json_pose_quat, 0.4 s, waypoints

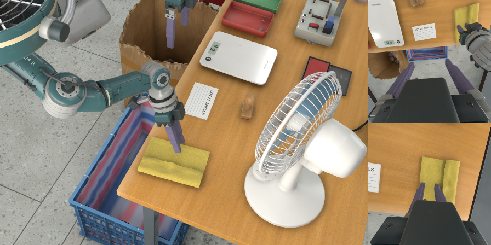R 449 -85 842, 35 -9 -93, 12 -98 14, 24. L 362 88 1064, 0 0 -100, 0 -100 0, 80. Camera 665 -716 1853, -18 56 -81, 92 38 6
{"right": {"position": [0.449, -0.085, 0.842], "rotation": [0.060, 0.980, 0.073, 0.176], "gripper": 0.024}, "left": {"position": [0.362, 0.088, 1.064], "rotation": [0.000, 1.000, 0.000, 0.000], "gripper": 0.080}}

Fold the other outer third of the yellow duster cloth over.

{"right": {"position": [0.449, -0.061, 0.821], "rotation": [-0.008, 0.983, 0.060, 0.175]}}
